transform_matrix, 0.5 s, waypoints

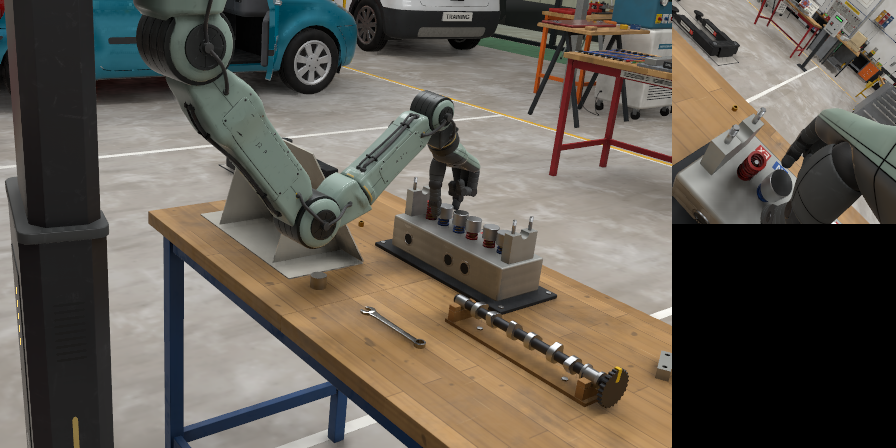R 717 198 989, 0 0 -100, 92 38 0, 34, tips 19 19 149, 20 92 150, 8 52 89, -13 48 79. Base. Camera -233 -1195 1549, 41 84 -35, 91 -42 7
matrix: -0.380 0.925 0.001 0.717 0.925 0.380 0.001 0.198 0.000 0.002 -1.000 0.989; gripper: 0.034; thumb: 0.019 0.019 0.149; index: 0.020 0.092 0.150; middle: 0.008 0.052 0.089; ring: -0.013 0.048 0.079
base: 0.000 0.000 0.000

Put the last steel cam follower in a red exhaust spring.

matrix: -0.388 0.922 -0.002 0.709 0.922 0.388 0.001 0.193 0.002 -0.002 -1.000 1.019; thumb: 0.019 0.020 0.149; index: 0.020 0.093 0.150
